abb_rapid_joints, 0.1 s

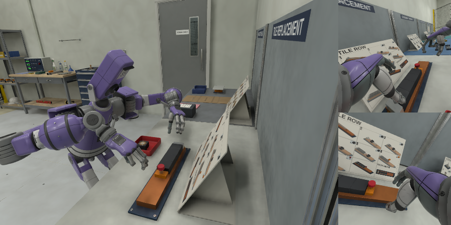R joints 137 60 -85 117 70 -64 64, 565 -149 130, 14 25 -96, 98 6 16, 60, tips 15 9 124, 23 84 125, 6 84 125, -10 40 66. L joints 113 73 -63 128 78 -43 46, 514 136 138, 20 -50 -84, -88 29 -38, 86, tips 15 4 124, 24 -97 126, 7 -97 125, -10 -40 66. Torso joints 289. Base. Camera 1081 -535 561, -62 70 -35, 76 65 -5
T_ROB_R: MoveAbsJ [137.2,59.5,-85.1,117.5,70.0,-64.4,64.2], vmax, fine, tool0;
T_ROB_R: g_MoveTo 60.1;
T_ROB_R: Set_thumb [14.9,9.2,124.2];
T_ROB_R: Set_index [23.4,84.3,125.0];
T_ROB_R: Set_middle [6.1,84.2,125.0];
T_ROB_R: Set_ring [-9.7,40.4,66.3];
T_ROB_L: MoveAbsJ [113.1,73.5,-63.5,127.6,77.7,-42.9,45.7], vmax, fine, tool0;
T_ROB_L: g_MoveTo 86.2;
T_ROB_L: Set_thumb [14.6,3.9,124.5];
T_ROB_L: Set_index [23.7,-97.1,125.8];
T_ROB_L: Set_middle [6.7,-97.4,125.4];
T_ROB_L: Set_ring [-9.8,-40.4,65.7];
Set_torso [288.8];
Set_base [0.0,0.0,0.0];

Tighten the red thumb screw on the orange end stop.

T_ROB_R: MoveAbsJ [134.3,68.2,-82.7,118.0,77.2,-54.6,50.9], vmax, fine, tool0;
T_ROB_R: g_MoveTo 60.2;
T_ROB_R: Set_thumb [15.3,9.1,124.1];
T_ROB_R: Set_index [23.4,84.0,125.0];
T_ROB_R: Set_middle [6.1,84.4,125.0];
T_ROB_R: Set_ring [-9.8,40.5,65.6];
T_ROB_L: MoveAbsJ [113.1,73.5,-63.5,127.5,77.7,-42.9,45.7], vmax, fine, tool0;
T_ROB_L: Set_thumb [14.7,3.8,124.5];
T_ROB_L: Set_index [23.7,-97.0,125.9];
T_ROB_L: Set_middle [6.7,-97.6,125.4];
T_ROB_L: Set_ring [-9.8,-40.5,65.2];
Set_base [-0.1,0.1,0.0];
